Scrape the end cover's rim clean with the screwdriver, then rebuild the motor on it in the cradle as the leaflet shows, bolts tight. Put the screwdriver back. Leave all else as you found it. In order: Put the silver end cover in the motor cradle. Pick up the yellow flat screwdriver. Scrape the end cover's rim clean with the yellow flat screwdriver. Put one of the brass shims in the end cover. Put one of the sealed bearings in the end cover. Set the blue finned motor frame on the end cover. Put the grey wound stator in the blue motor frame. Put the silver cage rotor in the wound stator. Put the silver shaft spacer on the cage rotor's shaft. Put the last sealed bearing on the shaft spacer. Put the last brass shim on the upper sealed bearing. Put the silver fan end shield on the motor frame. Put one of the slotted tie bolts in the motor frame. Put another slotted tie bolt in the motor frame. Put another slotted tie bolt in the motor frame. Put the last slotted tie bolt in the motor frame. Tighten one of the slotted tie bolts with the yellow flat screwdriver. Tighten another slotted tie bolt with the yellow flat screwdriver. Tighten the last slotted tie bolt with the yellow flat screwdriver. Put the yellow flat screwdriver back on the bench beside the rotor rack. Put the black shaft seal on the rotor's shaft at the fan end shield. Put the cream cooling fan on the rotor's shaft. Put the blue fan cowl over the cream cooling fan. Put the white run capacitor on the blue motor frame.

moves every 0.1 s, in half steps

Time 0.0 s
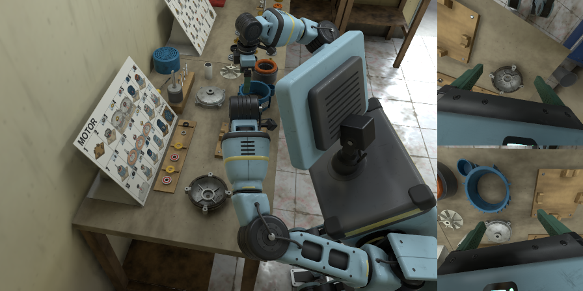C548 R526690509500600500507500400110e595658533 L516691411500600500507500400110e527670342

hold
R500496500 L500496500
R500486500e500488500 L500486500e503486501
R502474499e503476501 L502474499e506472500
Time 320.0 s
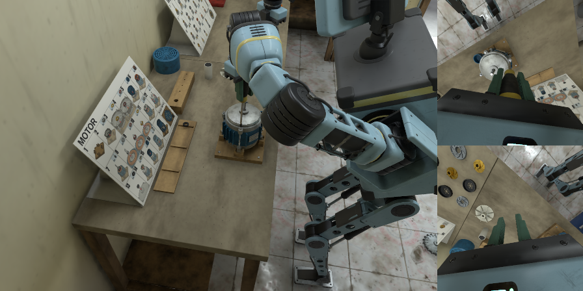C548 R550673556500600500565500424024e612637597 L521657449506600496431501428029e538608376

L505500507500384500500
L503500507500384500500e523470497
L500500506500384500500e525468499
L499498507500384500500
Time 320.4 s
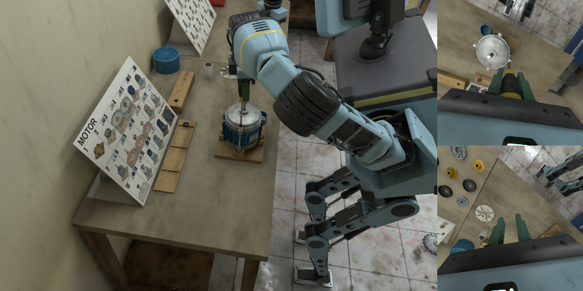C548 R550673556500600500565500424024e612637597 L521657450507600502512501401029e543602376

L499500507502384499500e529468501
L497500508500384500500
L496498506500384500500e534462510
L495498504500386500500
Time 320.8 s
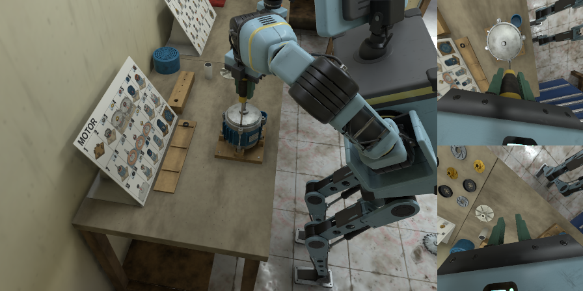C548 R550672556500600500565500424024e612637597 L520657451503600507585501447029e550594377

L494500500500390500500
L494506500500418500500e512488504
L498516501501462502500e492508497
L500520500500518500500e471530486
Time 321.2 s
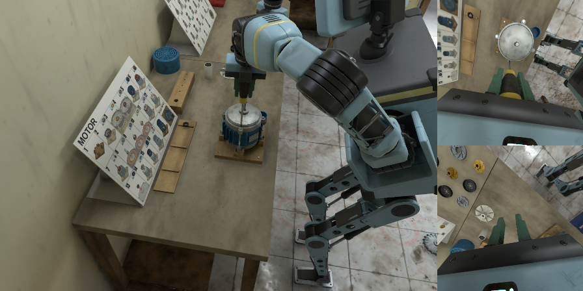C548 R550672556500600500565500424024e612637597 L520658451499600507599502490029e553591378

L504516499500574500500
L505516496500606500500
L504516494499616498500e463544489
L502516495499620498500e465542494
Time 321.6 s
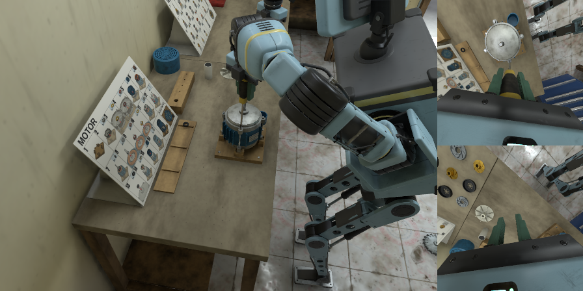C548 R550673556500600500565500424024e612637597 L521658450504600505564501423029e545599375

L501516493500620500500e467542498
L500516494502620499500e471540497
L497516493501620497500e472538500
L497516493502620499500e475536501
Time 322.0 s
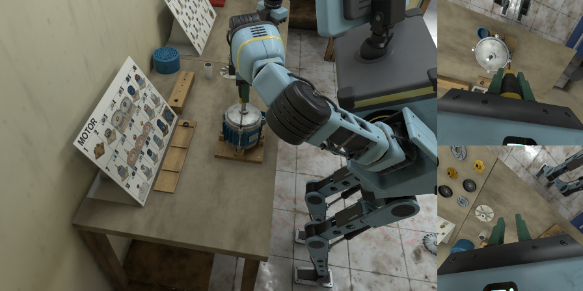C548 R550672556500600500565500424024e612637597 L521658449507600499480501402029e540607375

L496516495502620499500e477534503
L494516496500618500500e478534504
L494516496502620499500e480532504
L492516497501620497500e481534501
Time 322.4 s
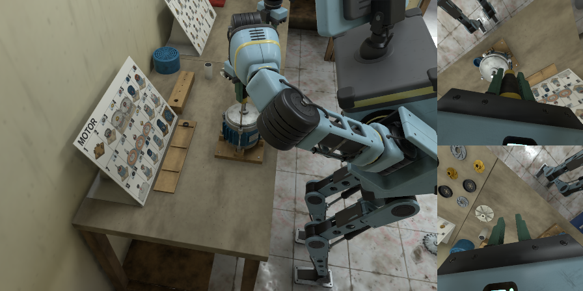C548 R550672556500600500565500424024e612637597 L521658448503600494411500454029e536612376

L493516499501620497500e480536504
L494516500501620497500e483532500
L492516501501620497500e486528501
L493516503499618498500e486530501
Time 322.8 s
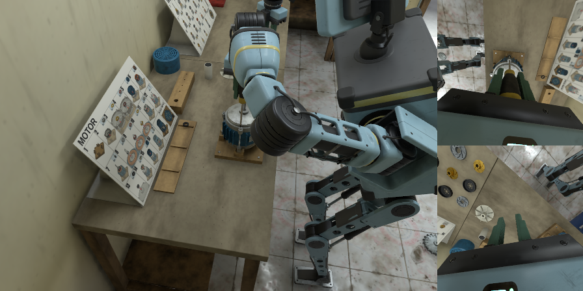C548 R550673556500600500565500424024e612637597 L520658448497600493408500540029e533617377

L493516505499618498500e487530499
L494516507499620498500e486534497
L496516506499620498500e487534494
L496516506499620498500e489532494
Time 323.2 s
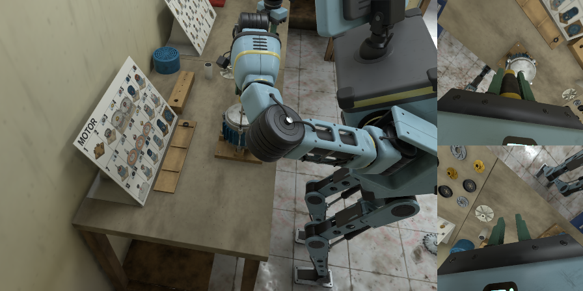C548 R550673556500600500565500424024e612637597 L519658449492600497473501596029e531622376

L499516507499620496500e490530496
L500516506499620498500e489534494
L502516506499620498500e489536494
L502516506499618498500e490532497
